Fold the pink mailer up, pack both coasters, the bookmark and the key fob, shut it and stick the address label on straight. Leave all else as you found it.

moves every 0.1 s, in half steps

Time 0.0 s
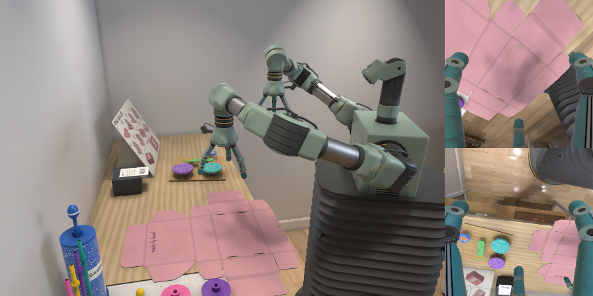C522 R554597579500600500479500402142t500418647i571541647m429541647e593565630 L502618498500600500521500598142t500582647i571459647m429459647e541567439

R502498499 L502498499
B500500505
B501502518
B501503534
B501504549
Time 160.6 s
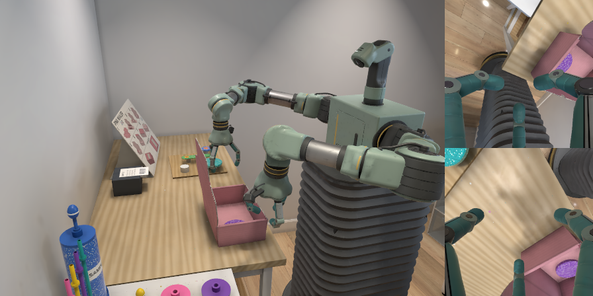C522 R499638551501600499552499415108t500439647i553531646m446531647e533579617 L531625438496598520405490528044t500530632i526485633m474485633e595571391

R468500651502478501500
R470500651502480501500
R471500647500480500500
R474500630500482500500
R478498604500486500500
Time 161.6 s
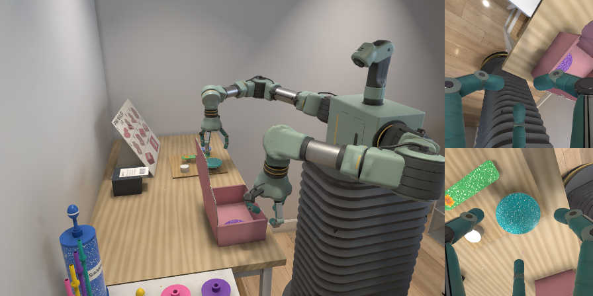C522 R489639595501600500569499428108t500439647i553531646m446531647e547579637 L531625438496598520405490528044t500530632i526485633m474485633e595571391

hold
hold
R499526502500490500500t500496500i503502500m497501500
R499554504500482500500
R499572504500482500500
R501566502499486502500
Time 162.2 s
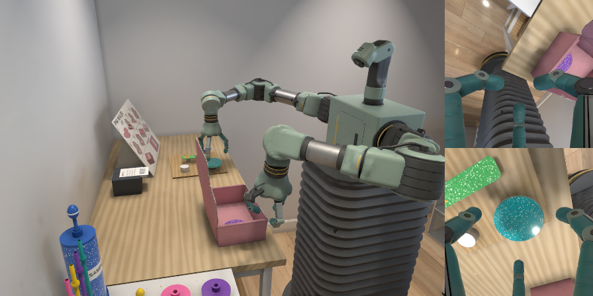C522 R489647596501600500575499433114t500435647i556532647m444532647e546583637 L531625438496598520405490528044t500530632i526485633m474485633e595571391

R502556501
R504546499
R504530499500500500500
hold
hold
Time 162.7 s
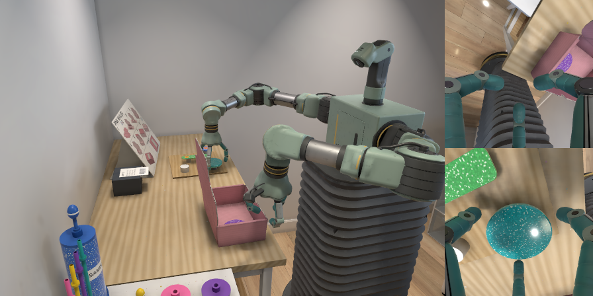C522 R489657596501600500577500436114t500435647i556532646m444532647e546588637 L531625438496598520405490528044t500530632i526485633m474485633e595571391

hold
R502496499t500507500i496498500m503498500
Ri495497500m504498500
Rm504498500
Ri495497500m504498500
Ri495497500m504498500
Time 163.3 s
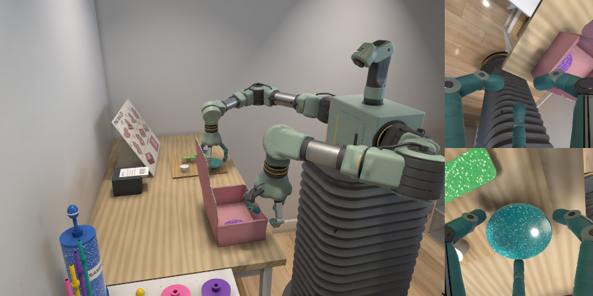C522 R489657596501600500577500436103t500442647i551530646m448530647e546588637 L531625438496598520405490528044t500530632i526485633m474485633e595571391

Ri495497500m504498500
Rt500502500i495497500m504498500
Rt500503500i495497500m504498500
Rt500504500i495497500m504498500
Rt500504500i495497500m504497500
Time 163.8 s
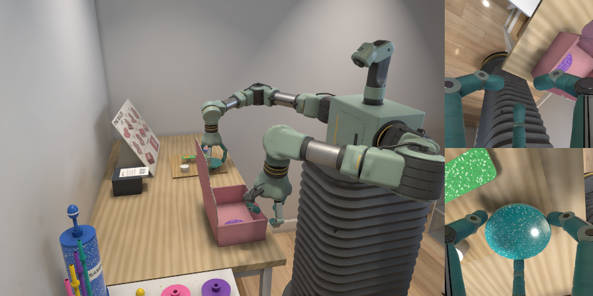C522 R489656596501600500577500436092t500444647i545526646m453527647e546588637 L531625438496598520405490528044t500530632i526485633m474485633e595571391

Rt500503500i500501500m499500500
Rt500499500i498499500m502499500
Rt500504500i493496500m508496500
Rt500508500i487492499m514493499
Rt500512499i484491498m516491498
hold
R502496501
R502490499
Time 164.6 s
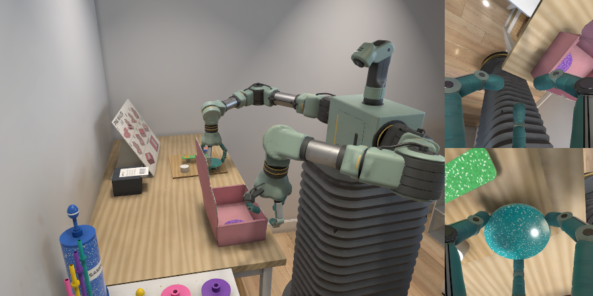C522 R489656596501600500577500436088t500447647i543524647m454526647e546588637 L531625438496598520405490528044t500530632i526485633m474485633e595571391

R502482499
R501470498
R501462498
R501452498
R502450499
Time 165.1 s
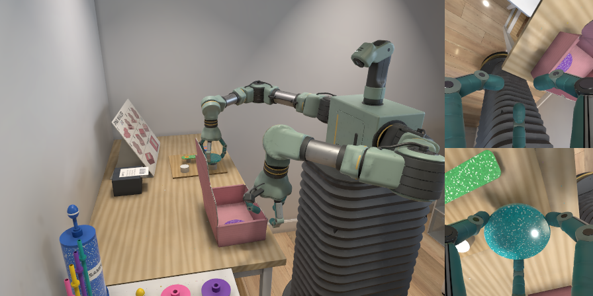C522 R488650596500600500577500436088t500447647i543524647m454526647e546585637 L531625438496598520405490528044t500530632i526485633m474485633e595571391

R502464499
hold
R502494501
Ri484493497
hold
R503494495
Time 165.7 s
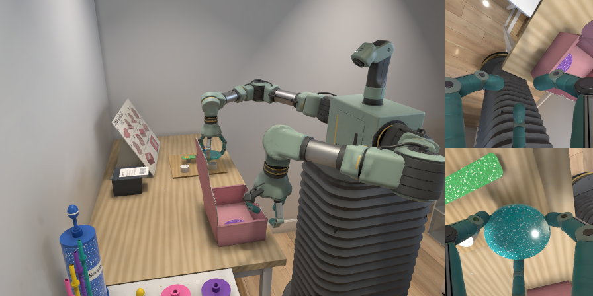C522 R488647596501600500577500436088t500447647i543524646m454526647e546583637 L531625438496598520405490528044t500530632i526485633m474485633e595571391

R511486468500506500500
R518476434500514500500
R525464399500522500500
R527458377500526500500
R532460364500528500500
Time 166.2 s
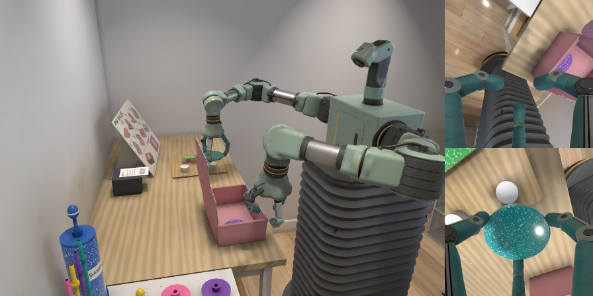C522 R492642581501600500569500427088t500447647i543524646m454526646e542581631 L531625438496598520405490528044t500530632i526485633m474485633e595571391

R533468360500528500500
R536476358500528500500e447490413
R534484358500526500500e447490403
R533488356498526499500
R533494356498524499500
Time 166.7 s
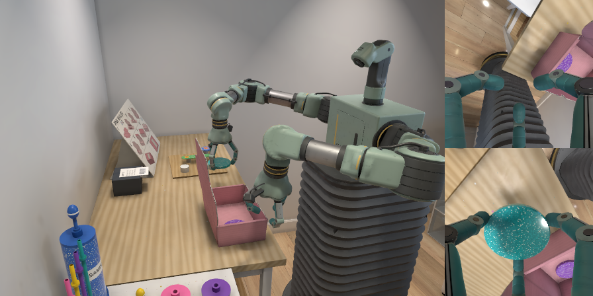C522 R499637549500600500552500415088t500447647i542524646m454526646e531578612 L531626438496598520405490528044t500530632i526485633m474485633e595571391

R531496355498524499500
R530498357500522500500
R529500361500520500500
R531500363499518502500
R531502361498518501500
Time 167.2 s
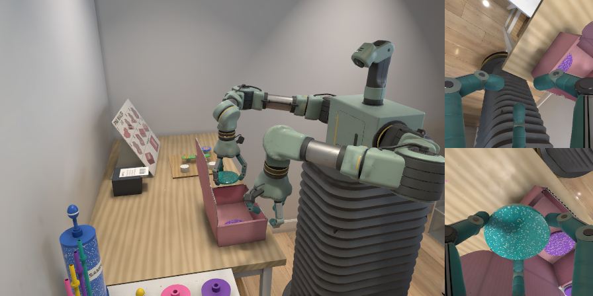C522 R505637517501600501537500407088t500447647i542524646m453526646e523580585 L531626438496598520405490528044t500530632i526485633m474485633e595571391

R530502359498518501500
R528504358498518499500
R526510364500516500500
R521528390500512500500
R515550419498508501500
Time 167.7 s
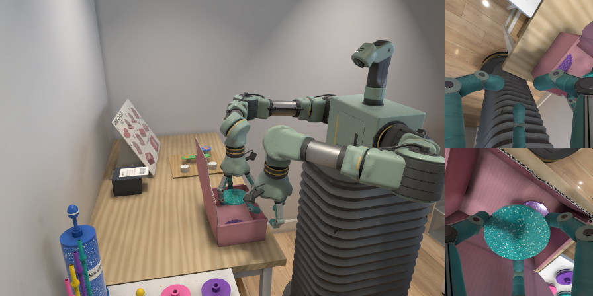C522 R511639489501600501526500403088t500447647i542524646m453526646e524582555 L531626437496598520405490528044t500530632i526485633m474485633e595571391

R504570453498506501500
R498578475
R496572491
R499558496
R502544501
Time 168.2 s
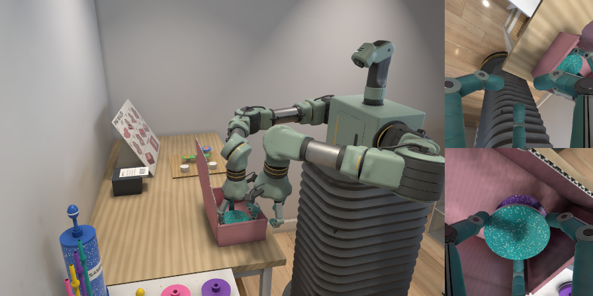C522 R511656479501600500522500403088t500447647i542524646m453526646e526593548 L531626438496598520405490528044t500530632i526485633m474485633e595571391

R504536501
R503524503
hold
hold
hold
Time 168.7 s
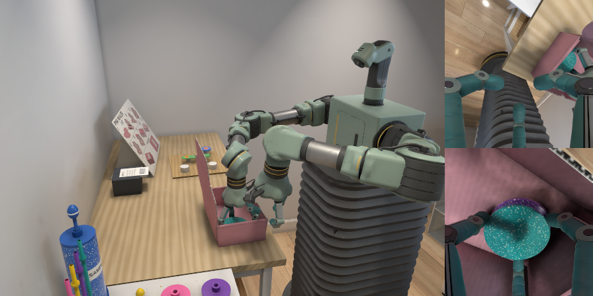C522 R511661479500600500523500403088t500447647i542524646m453526646e526597548 L531626438496598520405490528044t500530632i526485633m474485633e595571391

hold
hold
R501496504
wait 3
Rt500508500i489494499m512493499
Rt500503500i496498500m504498500
Rt500499500i501500500m499500500
Rt500498500i502501500m498501500
Rt500497500i503502500m497501500
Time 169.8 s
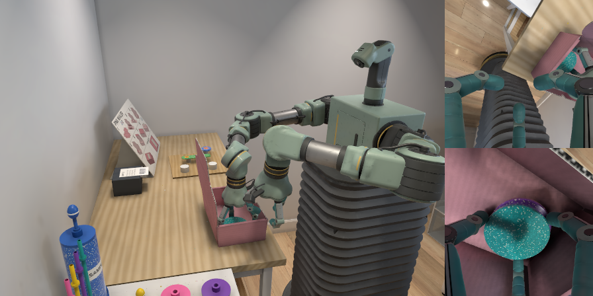C522 R511661479500600500523500403092t500444647i544525647m451527646e526597548 L531626438496598520405490528044t500530632i526485633m474485633e595571391

Rt500496500i503502500m497502500
Rt500493500i509505500m494504500
Rt500495500m496503500
R501498504t500498500m498502500
hold
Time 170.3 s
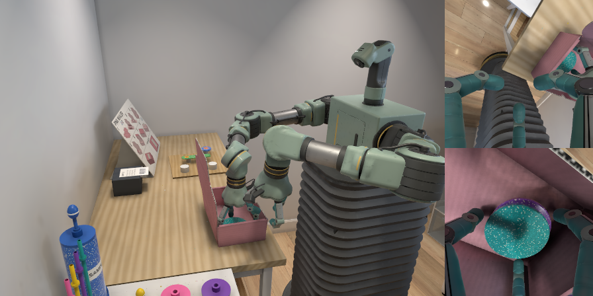C522 R511661479500600500523500403107t500438647i553530647m447530647e526597548 L531626438496598520405490528044t500530632i526485633m474485633e595571391

hold
R503498503
R503492503
R503466503
R504434507
R503410521
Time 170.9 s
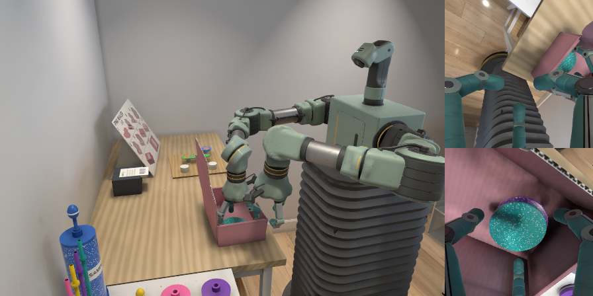C522 R511654480500600500523500403107t500439647i553530647m447530647e526594549 L531626438496598520405490528044t500530632i526485633m474485633e595571391

R503404544
R497420582
R491444620500498500500
R486464645500492500500
R482476653501486498500
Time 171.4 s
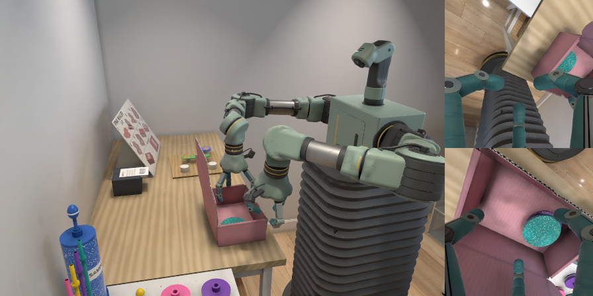C522 R509641502500600499525499403107t500439647i553530647m447530647e522583568 L531626438496598520405490528044t500530632i526485633m474485633e595571391

R476480653501474498500
R472486650502462499500
R471490647502450501500
R469494645502444501500
R467498644500446500500
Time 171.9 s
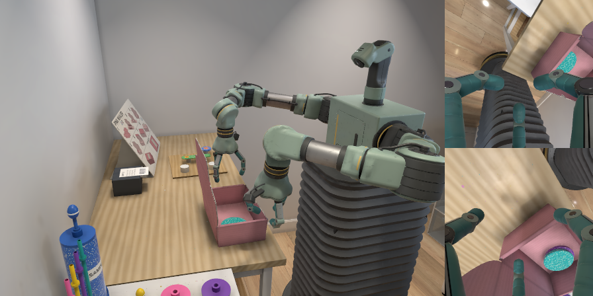C522 R502639534500600500555500417107t500439647i553530647m447531647e526579598 L531626438496598520405490528044t500530632i526485633m474485633e595571391

R467498646500452500500
R469498647500460500500
R472498650500468500500
R473496648502474501500
R473496646502478501500
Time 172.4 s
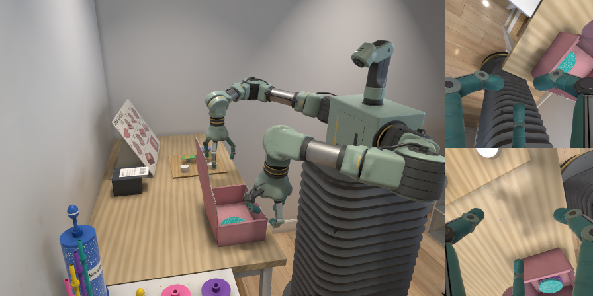C522 R495639567500600499576499435107t500439647i553530647m447531647e536578622 L531625438496598520405490528044t500530632i526485633m474485633e595571391

R474496644502480501500
R473498646500480500500
R471496647500480500500
R470496649502480501500
R471496647502480501500
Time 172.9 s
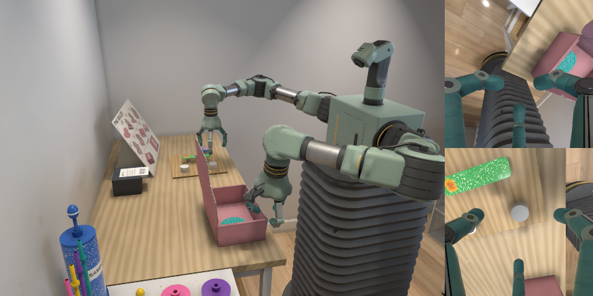C522 R488638600501600499585499447107t500439647i553530647m447531647e548578637 L531625438496598520405490528044t500530632i526485633m474485633e595571391

R473498646502480501500
R476500645502480501500
R476500643502480501500
R479500631502482501500
R483500611501486502500
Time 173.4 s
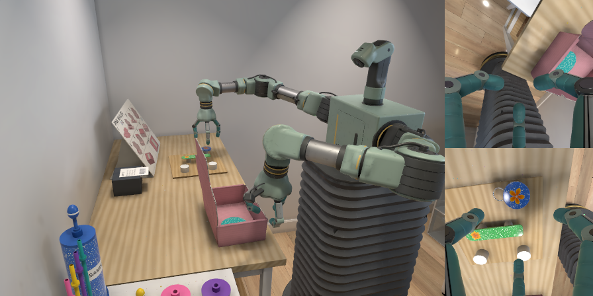C522 R482639631501600500592499460107t500439647i553530647m447531647e552579642 L531625438496598520405490528044t500530632i526485633m474485633e595571391

R490498570501490502500
hold
R501496504
R502496499
hold
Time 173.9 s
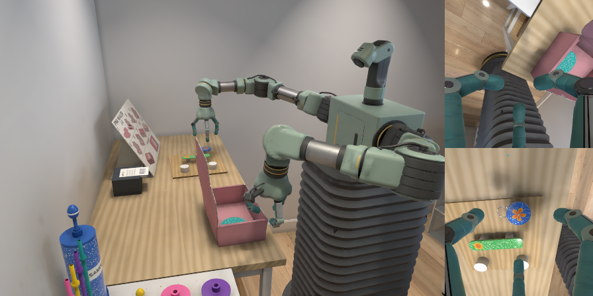C522 R481639638500600500593500463107t500439647i553530647m447531647e552579642 L531625438496598520405490528044t500530632i526485633m474485633e595571391

R502500499500504500500t500507500i496498500m504498500
R502514499500524500500t500515500i489494500m511494500
R500530500500546500500t500513500
R500544500500562500500t500507500i490494500m510494500
R501550502500566500500i496498500m504498500
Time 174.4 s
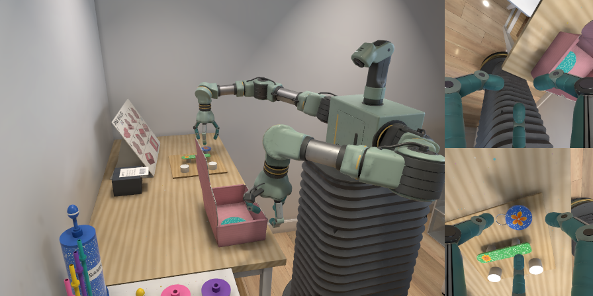C522 R480644638500600500582500443082t500452647i543525647m457525647e552582642 L531625438496598520405490528044t500530632i526485633m474485633e595571391

R501550502500552500500t500501500i496498500m504498500
R503546503500532500500
R502542501500514500500t500506499i492495499m508495499
R502538499t500502500i497498500m503498500
R502526499i501501500m499500500
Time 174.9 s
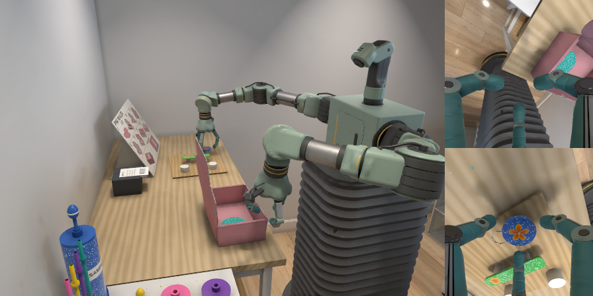C522 R480656639501600500566499425069t500456647i536521646m464521646e551587641 L531625438496598520405490528044t500530632i526485633m474485633e595571391

hold
R502500499t500499500
Rm499501500
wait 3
R503496497
R503496495
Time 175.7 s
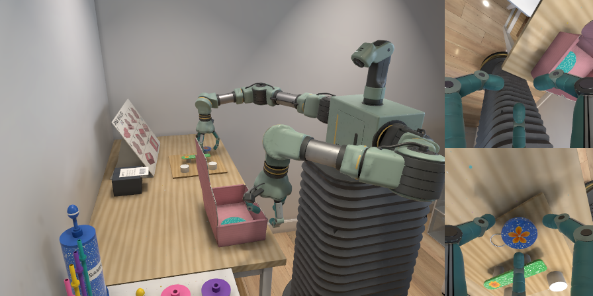C522 R480657639501600500566499425074t500455647i539523646m461522646e551588641 L531625438496598520405490528044t500530632i526485633m474485633e595571391

hold
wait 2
Rt500504500i497498500m504498500
Rt500505500i496497500
Rt500505500m504498500
R502496499t500505500i496498500m504497500
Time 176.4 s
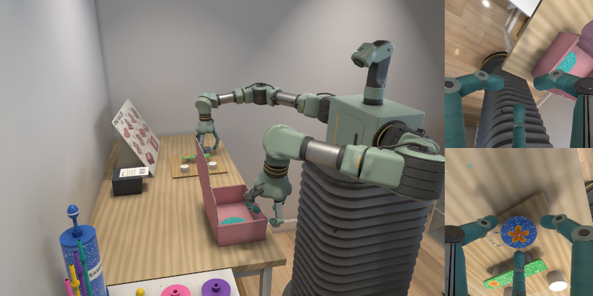C522 R480657638501600500566499425067t500459647i536521646m464521646e551588641 L531625438496598520405490528044t500530632i526485633m474485633e595571391

Rt500505500i496498500m504497500
Rt500505500i496498500m504497500
Rt500505500i496498500m504498500
Rt500505500i496498500m504498500
Rt500505500i496498500m504498500
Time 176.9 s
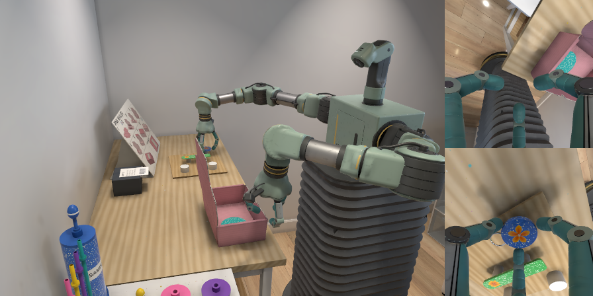C522 R480657638501600500566499425053t500466647i531518646m470517647e551588641 L531625438496598520405490528044t500530632i526485633m474485633e595571391

Rt500505500i496498500m504498500
Rt500505500i496497500m504498500
Rt500503499i497498499m503498499
R502496499t500506497i492495497m508495497
R502490499t500510496i486492495m513492495
R502482499t500511496i486492495m514492495
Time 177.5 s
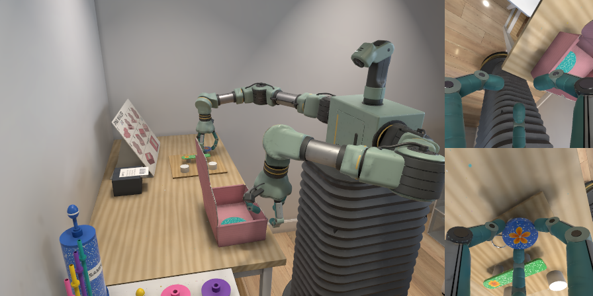C522 R480657638501600500566499425047t500470646i528516646m472516646e551588641 L531625438496598520405490528044t500530632i526485633m474485633e595571391

R502470499
R502460499
R502452499
R503450497
R502464499
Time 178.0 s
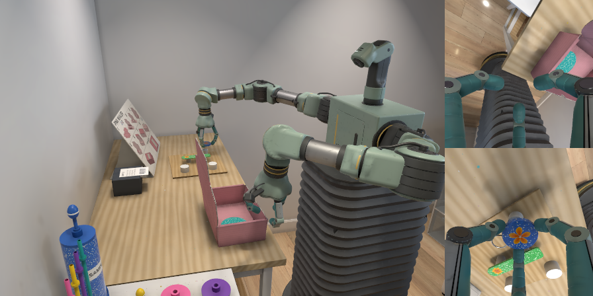C522 R480649638501600500566499425046t500470646i528516646m473515646e551585641 L531625438496598520405490528044t500530632i526485633m474485633e595571391

hold
hold
R502496499
hold
R504494493
R511486466500494500500
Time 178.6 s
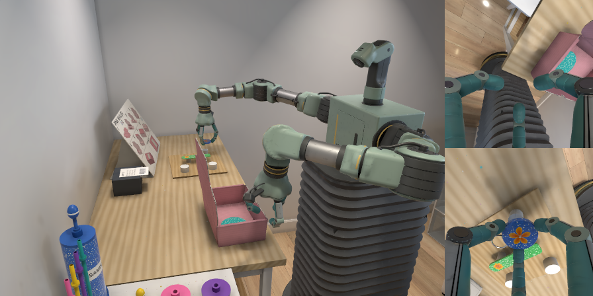C522 R480647638501600500566499425046t500470646i528516646m473515646e551584641 L531625438496598520405490528044t500530632i526485633m474485633e595571391

R520474433500488500500
R528464396500480500500
R533458370500476500500e498476493
R535462356500476500500e482476481
R532468351500478500500e471478469
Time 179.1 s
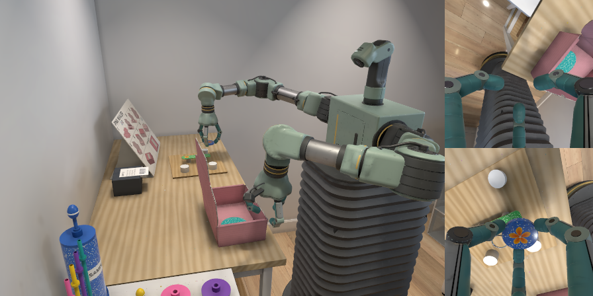C522 R485640616500600500576500435046t500470646i528516646m473515646e552580641 L531625438496598520405490528044t500530632i526485633m474485633e595571391

R532476349500482500500e463486461
R535480348498486499500e457488453
R535490348498488499500e452492446
R533496347498490499500
R533498347500490500500
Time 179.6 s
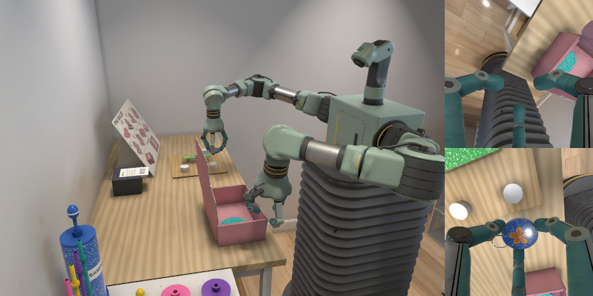C522 R492637582500600500583500444046t500470646i528516646m473515646e543577632 L531625438496598520405490528044t500530632i526485633m474485633e595571391

R535496348500490500500
R534496350498490499500
R534498352498490499500
R536500352498490499500
R537500353500486500500
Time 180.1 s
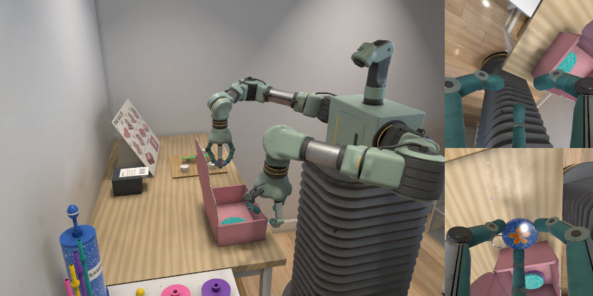C522 R499637549501600501587500450046t500470646i528516646m473515646e531577612 L531625438496598520405490528044t500530632i526485633m474485633e595571391

R534498352498484499500
R530498351498480499500
R526504350498476499500
R524512357499474502500
R518536387499478502500
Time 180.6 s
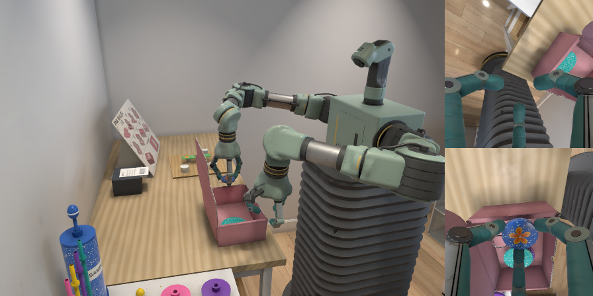C522 R505638518501600500593499463046t500470646i528516646m473516646e523577583 L531626438496598520405490528044t500530632i526485633m474485633e595571391

R511562422499486502500
R500582461498492499500
R495588486
R494578500t500510497i486493495
R497564505
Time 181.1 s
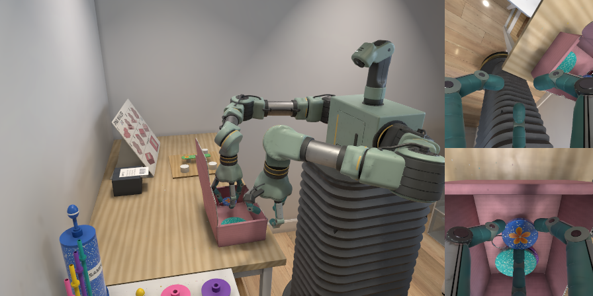C522 R506655504501600500596499471046t500470646i528516646m473516646e522588573 L531626438496598520405490528044t500530632i526485633m474485633e595571391

R499550504
R501540502
R502526501
hold
hold
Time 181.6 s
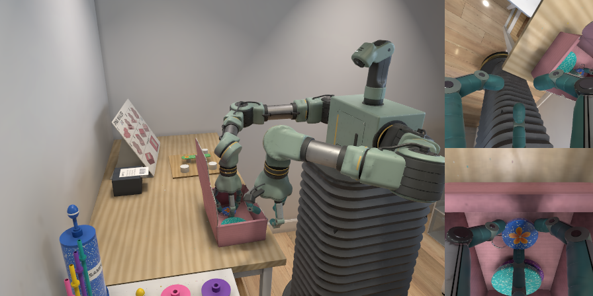C522 R505664504501600500596499471046t500470646i528516646m473516646e522593572 L531626438496598520405490528044t500530632i526485633m474485633e595571391

hold
Rt500505499i493497498m507496498
Rt500501500i500500501m501500500
Rt500499500i501501500m499501500
Rt500497500i502501500m498501500
Rt500496500i504502500m497502500
Rt500491500i507504500m493504500
Rt500485500i512507500m488507500
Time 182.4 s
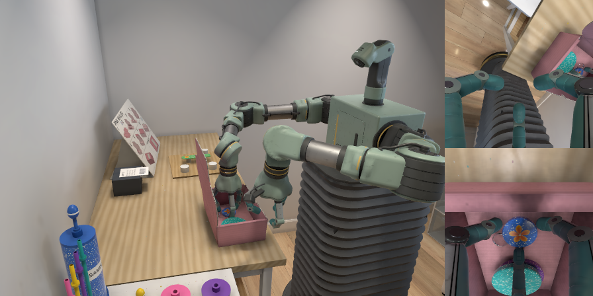C522 R505664504501600500596499471058t500463646i533519646m468518646e522593572 L531626438496598520405490528044t500530632i526485633m474485633e595571391

Rt500485500i513508500m487507500
Rt500492500i511507500m489506500
Rt500499500i508505500m492505500
R503480503t500503500
R503446503i502501500m497502500
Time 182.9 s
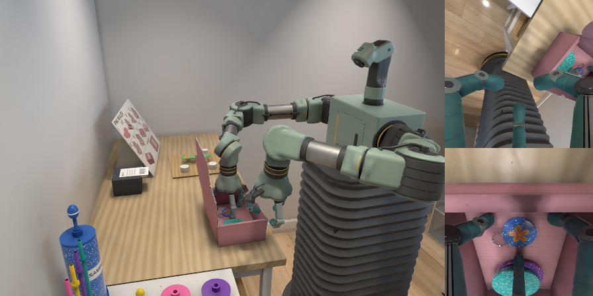C522 R506662504501600500596499471084t500454647i546527646m456526646e522593572 L531626438496598520405490528044t500530632i526485633m474485633e595571391

R502410509i496498500m500500501
R502390517i494496500m504497500
R502394546i494496500m505497500
R502408583
R495434621m503499500
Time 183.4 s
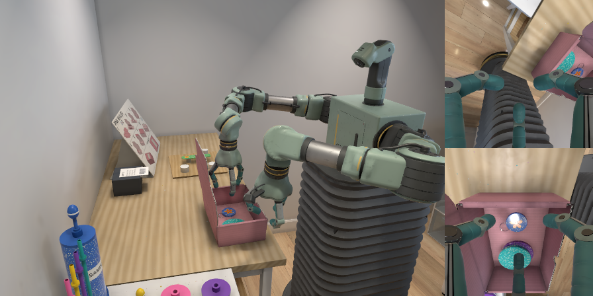C522 R505641514500600500596500471076t500455647i540523646m460523646e523579580 L531626437496598521405490528044t500530632i526485633m474485633e595571391

R485458641
R476480651
R469494653
R469504655
R469510653502498501500
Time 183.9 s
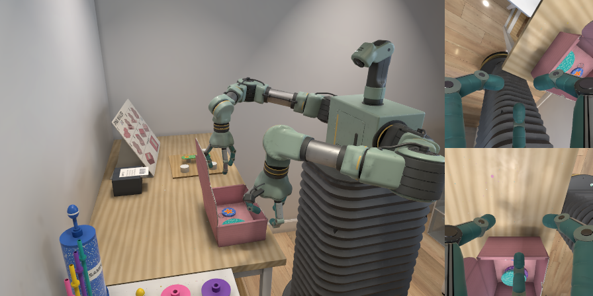C522 R499638547501600500596499471074t500455647i539523646m461523646e530576608 L531626438496598520405490528044t500530632i526485633m474485633e595571391

R472512652502496501500
R470512651
R470512651500496500500
R468512651500496500500
R471510639500494500500
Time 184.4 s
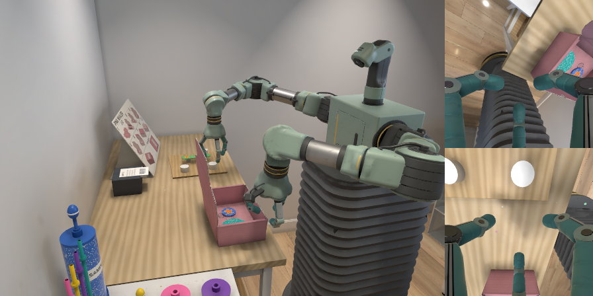C522 R492642581501600500597499474074t500455647i539523646m461523646e541578629 L531625438496598520405490528044t500530632i526485633m474485633e595571391

R476508622
R485504587
R494502546
hold
R502498501
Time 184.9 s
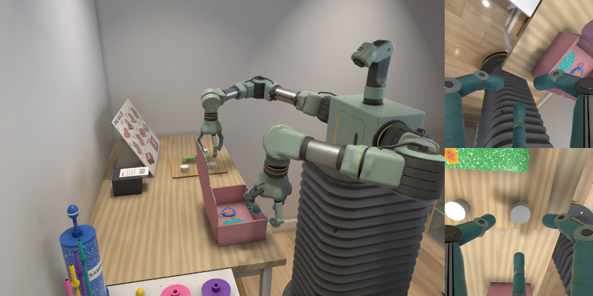C522 R489643595501600500597499476074t500455647i539523646m461523646e547580636 L531625438496598520405490528044t500530632i526485633m474485633e595571391

hold
hold
R503526505
R504554509
R503570511
